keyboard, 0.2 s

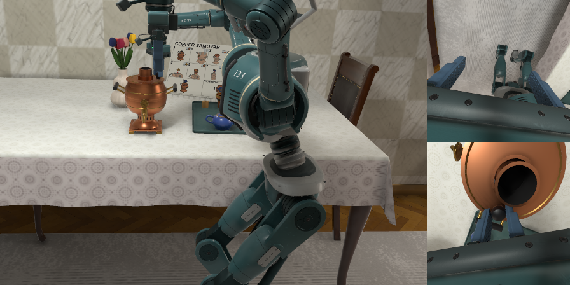R -208 441 1865, 0 100 0, -64 0 77, 25. L -124 235 1122, 0 100 0, -10 0 100, 110. Base. Camera 1466, 2 37 93, 100 -5 0

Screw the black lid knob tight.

R> e12 x3
